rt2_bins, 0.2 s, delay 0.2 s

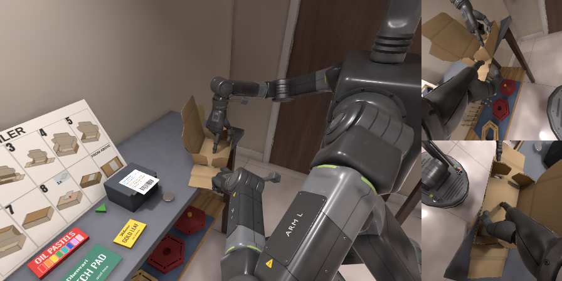R 448 -141 839, -3 -51 -86, 4 86 -52, 2, tips 56 74 94, 22 143 98, 5 40 64, -10 37 59, -24 37 54. L 301 127 790, 11 -11 -99, -72 67 -15, 2, tips 57 -75 93, 27 -143 96, 5 -40 64, -10 -38 59, -21 -37 54. Base. Camera 97 631 1364, 40 -74 -55, -88 -48 1

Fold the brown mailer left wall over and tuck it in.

0 128 128 128 128 128 128 255 127 128 129 131 131 123 128 128 128 128 128 128 128 128 128 125 130 119 123 123 147 247 127 128 128 128 128 128 128 128 128 128 128 128 128 128 128 128 128 128
